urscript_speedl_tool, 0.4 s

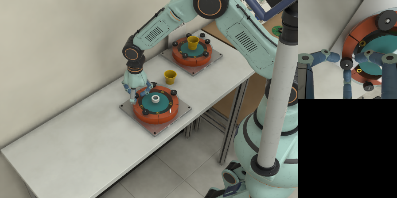R -46 1039 1013, 0 100 0, 76 0 -65, 35, tips 0 -26 132, 22 13 133, -22 13 132. Base. Camera 1932, 0 72 69, 100 -1 0

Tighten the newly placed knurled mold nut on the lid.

speedl(in_tool([0.000, 0.000, 0.000, 0.00, 0.00, 0.00]), a=5)
rq_move(225)
set_thumb([0.000, 0.034, 0.000])
set_index([-0.026, -0.015, 0.000])
set_middle([0.027, -0.014, 0.000])
set_base([0.000, 0.000, 0.000])
